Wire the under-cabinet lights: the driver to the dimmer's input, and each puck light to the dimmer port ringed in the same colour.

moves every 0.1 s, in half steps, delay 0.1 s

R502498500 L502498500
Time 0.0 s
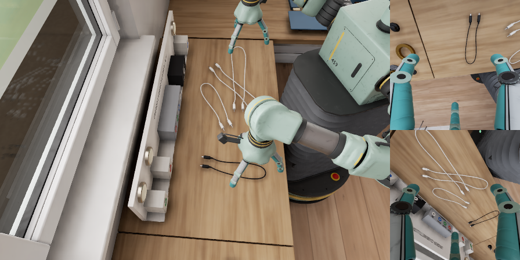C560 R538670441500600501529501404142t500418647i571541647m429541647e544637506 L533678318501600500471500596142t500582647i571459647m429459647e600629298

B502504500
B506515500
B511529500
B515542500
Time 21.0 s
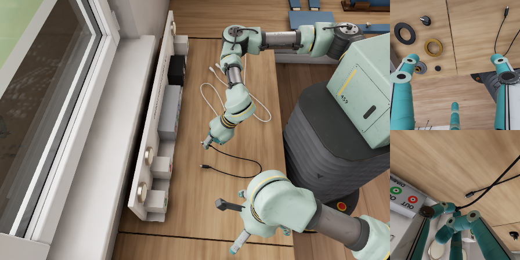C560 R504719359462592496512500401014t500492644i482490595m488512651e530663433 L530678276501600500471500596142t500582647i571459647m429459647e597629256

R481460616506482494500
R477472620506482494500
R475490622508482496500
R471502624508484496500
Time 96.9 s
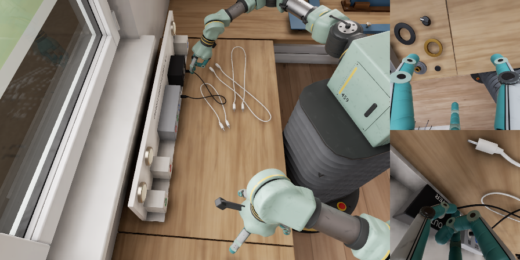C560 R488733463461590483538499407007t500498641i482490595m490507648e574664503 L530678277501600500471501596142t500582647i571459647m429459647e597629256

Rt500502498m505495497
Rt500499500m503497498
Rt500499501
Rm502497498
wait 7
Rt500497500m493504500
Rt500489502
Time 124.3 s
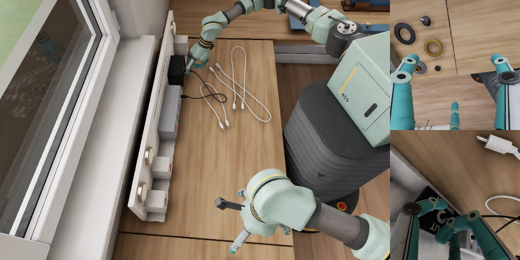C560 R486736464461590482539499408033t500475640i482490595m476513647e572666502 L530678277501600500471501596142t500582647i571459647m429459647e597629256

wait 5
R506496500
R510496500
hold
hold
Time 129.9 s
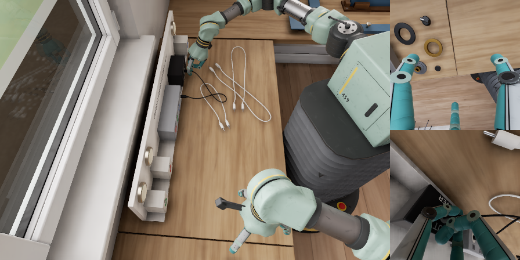C560 R484736464462591482539499408007t500501638i482490595m495512647e570666501 L530678277501600500471500596142t500582647i571459647m429459647e597629256

Rt500496502m507486495
Rt500493503m511485493
Rt500491502
Rt500493501
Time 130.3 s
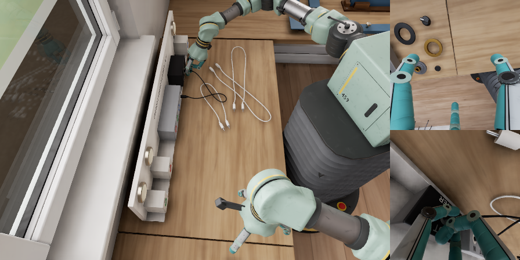C560 R483737464462591482539499408008t500501637i482490595m487509650e570666501 L530678277501600500471501596142t500582647i571459647m429459647e597629256

Rt500495500
Rt500499500
hold
hold
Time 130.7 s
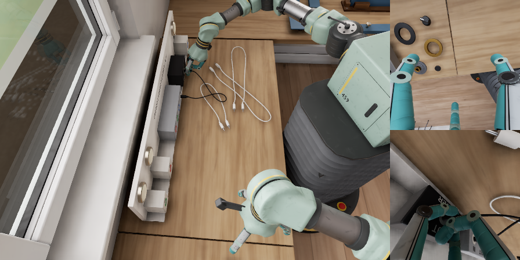C560 R483737464462591482539499408008t500497635i482490595m488506649e570667501 L530678277501600500471500596142t500582647i571459647m429459647e597629256

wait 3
R498492502
R502492500
R504492500
R506494500
R508494500
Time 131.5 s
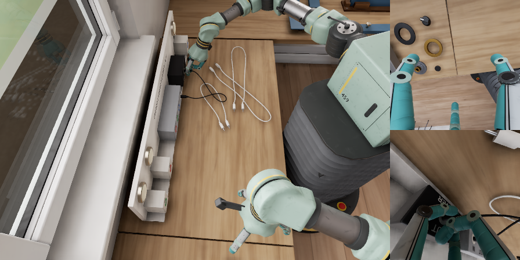C560 R483737464461590482539499408008t500497636i482490595m488505649e570666501 L530678277501600500471501596142t500582647i571459647m429459647e597629256

R512496500
R514496500t500506503
R518496500t500508503
R520494500t500508503
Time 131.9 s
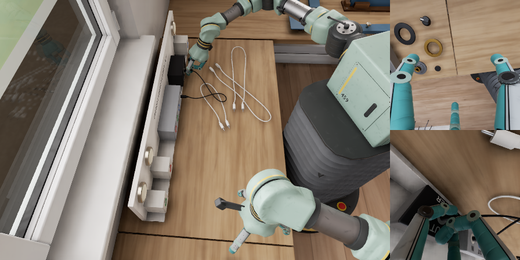C560 R484737463461590482539499408006t500500640i482490595m488503648e571666502 L530678277501600500471501596142t500582647i571459647m429459647e597629256

R522494500t500504501
R522496498t500498501
R520496498t500495501
R514498498t500496500
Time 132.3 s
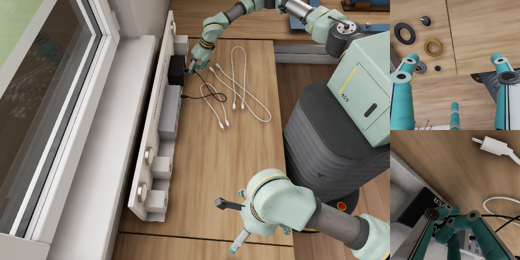C560 R487736463461590482539499408006t500501641i482490595m488501648e573666503 L530678277501600500471501596142t500582647i571459647m429459647e597629256

hold
Rt500499499
hold
R504496500
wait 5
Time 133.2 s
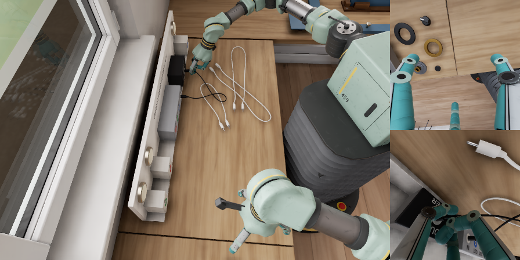C560 R488737463461590482539499408006t500499640i482490595m488499647e574666503 L530678277501600500471501596142t500582647i571459647m429459647e597629256

hold
Rt500495500m499507499
Rt500489502m496510500
Rt500489502
Rt500489501m494506499
Rt500489500m493505499
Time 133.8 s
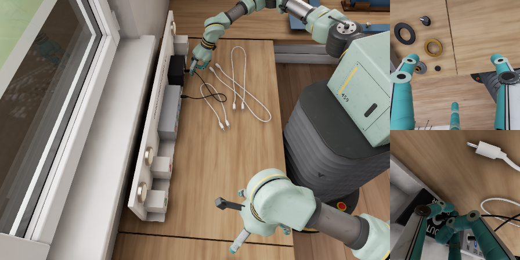C560 R488737463461590482539499408017t500488641i482490595m485508647e574666503 L530678277501600500471501596142t500582647i571459647m429459647e597629256

R502496498t500489500m493505500
Rt500491499
Rt500495499
Rt500498499
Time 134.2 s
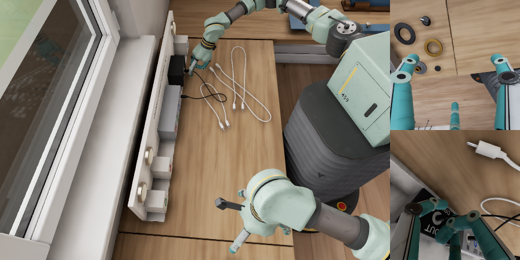C560 R488737463461590482539499408031t500475641i482490595m478513647e574666503 L530678277501600500471501596142t500582647i571459647m429459647e597629256

Rt500500499m499500500
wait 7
R500494502
R500490504
R498486506
R496486506
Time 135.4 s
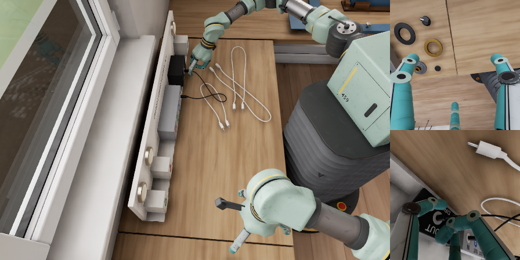C560 R488736463461590482539499408032t500475640i482490595m477513647e574666503 L530678277501600500471501596142t500582647i571459647m429459647e597629256

hold
hold
hold
hold
